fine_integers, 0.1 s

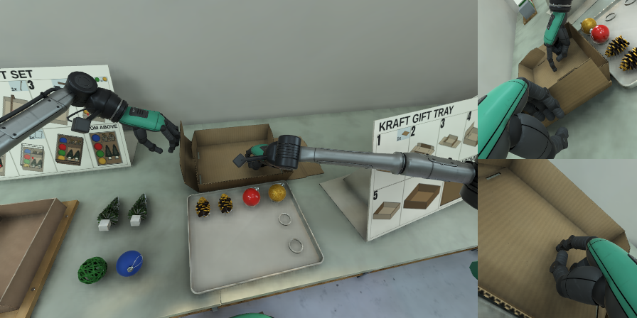R 523 -188 7, 5 1 -100, 100 0 5, 0, tips 32 78 94, 29 110 121, 5 41 64, -10 38 59, -22 38 54. L 584 80 99, -1 -13 -99, 3 99 -13, 16, tips 16 -38 120, 20 -67 124, 4 -72 124, -12 -79 122, -28 -82 110. Base. Head -14 38. Camera 141 -20 484, 67 -19 -72, -24 -97 3
52305,-18798,674,22041,21971,690,0,3223,7787,9401,2852,10995,12111,506,4057,6366,-994,3769,5875,-2188,3774,5437,58372,8002,9931,-540,-31265,2075,1643,1630,-3814,11997,2035,-6673,12370,422,-7243,12392,-1209,-7936,12170,-2775,-8159,10953,0,0,0,-2429,6641

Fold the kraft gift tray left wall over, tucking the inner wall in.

51959,-18919,-659,22251,22219,-83,0,3262,7836,9391,2845,9744,12485,503,4059,6356,-1020,3704,5940,-2164,3780,5426,58606,6284,10292,-544,-31264,2288,4948,1528,-1453,12467,2078,-7872,12531,424,-7933,12510,-1212,-7915,12168,-2768,-8195,10949,4,-2,-1,-2421,6636
